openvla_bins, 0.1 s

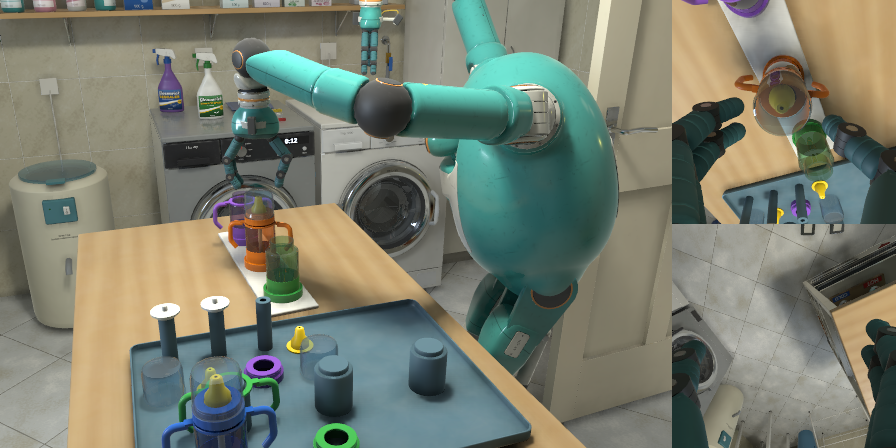R 89 -421 1698, 0 93 37, -7 37 -93, 126, tips 0 -75 146, 12 74 147, -12 74 147. L -153 -86 1261, 1 93 37, 100 2 -7, 64, tips 0 41 145, 12 -40 147, -12 -40 147. Base. Camera 580, 0 -93 -37

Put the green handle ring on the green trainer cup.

128 128 128 128 128 128 255 128 128 128 128 128 128 128 128 128 128 127 128 128 128 128 128 128 128 128 128 128 128 128 128 128 128 128 128
